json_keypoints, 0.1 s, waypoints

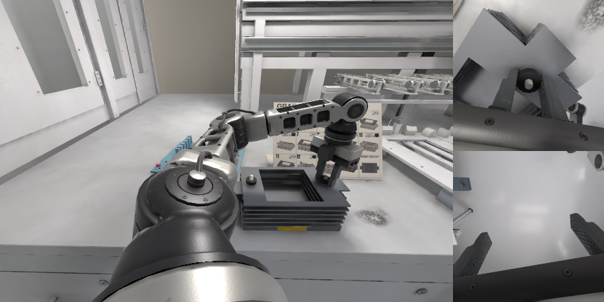R 160 -554 1023, 0 0 -100, 0 100 0, 110. L 441 445 940, -1 0 -100, 27 -96 0, 31. Base. Head 77 28. Camera 61 89 1260, 20 86 -47, 97 -23 0
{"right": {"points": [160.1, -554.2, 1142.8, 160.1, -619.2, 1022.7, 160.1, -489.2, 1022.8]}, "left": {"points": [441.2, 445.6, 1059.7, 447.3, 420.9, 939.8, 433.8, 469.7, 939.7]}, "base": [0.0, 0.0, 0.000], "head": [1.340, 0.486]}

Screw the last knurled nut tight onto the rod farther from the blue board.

{"right": {"points": [159.2, -553.4, 1143.5, 159.2, -618.4, 1023.5, 159.2, -488.4, 1023.5]}, "left": {"points": [442.3, 446.8, 1060.0, 443.7, 436.8, 940.0, 439.5, 456.3, 940.0]}, "base": [-0.1, 0.0, 0.000], "head": [1.338, 0.486]}
